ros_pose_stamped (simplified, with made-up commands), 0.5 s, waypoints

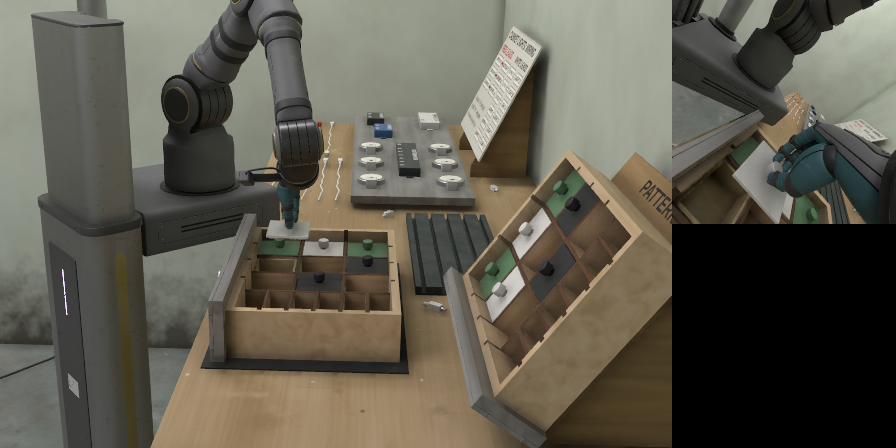R 68 -275 128, 11 18 -98, 58 79 21, 9, tips 13 29 104, 19 51 105, 3 48 105. Base. Camera -740 -1425 593, 59 74 -32, 79 -62 1
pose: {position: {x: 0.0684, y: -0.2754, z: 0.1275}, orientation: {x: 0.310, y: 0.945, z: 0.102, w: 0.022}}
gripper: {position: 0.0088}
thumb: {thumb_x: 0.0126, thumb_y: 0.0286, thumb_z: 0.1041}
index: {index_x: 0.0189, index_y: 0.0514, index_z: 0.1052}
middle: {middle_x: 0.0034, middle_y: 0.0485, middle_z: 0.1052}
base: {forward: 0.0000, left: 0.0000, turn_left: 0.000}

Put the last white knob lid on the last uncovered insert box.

pose: {position: {x: 0.0383, y: -0.2802, z: 0.1071}, orientation: {x: 0.287, y: 0.953, z: 0.100, w: 0.015}}
gripper: {position: 0.0000}
thumb: {thumb_x: 0.0155, thumb_y: 0.0462, thumb_z: 0.0976}
index: {index_x: 0.0172, index_y: 0.0376, index_z: 0.1000}
middle: {middle_x: 0.0037, middle_y: 0.0443, middle_z: 0.1035}
base: {forward: 0.0002, left: -0.0001, turn_left: 0.000}
